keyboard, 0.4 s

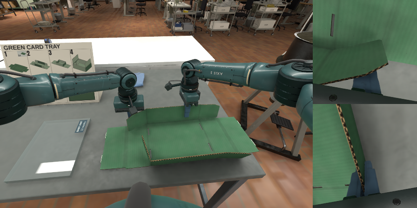R 135 450 445, 2 98 -17, -11 17 98, 2. L -105 454 411, 0 100 0, -99 0 -11, 0. Base. Head -6 41. Camera 489, 0 66 75, 100 0 0

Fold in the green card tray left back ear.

R> r1 x2 L> d29 s39 i4 j1
